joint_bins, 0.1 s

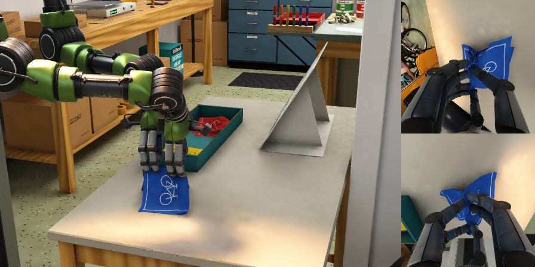R joints -20 18 69 40 -77 99, 534 21 82, 0 0 -100, 8 -100 0, 0, tips 0 -10 145, 12 7 145, -12 7 145. L joints -23 0 92 -10 -89 -61, 467 13 86, 16 -52 -84, -1 85 -53, 0, tips 0 12 144, 12 -5 145, -12 -3 146. Torso joints 770. Base. Camera 1007 -1136 621, -32 89 -34, 94 33 -1

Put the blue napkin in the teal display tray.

128 126 134 128 125 131 0 128 128 128 128 128 128 128 128 128 129 127 133 128 124 127 0 128 128 128 128 128 128 128 128 128 128 128 128 128
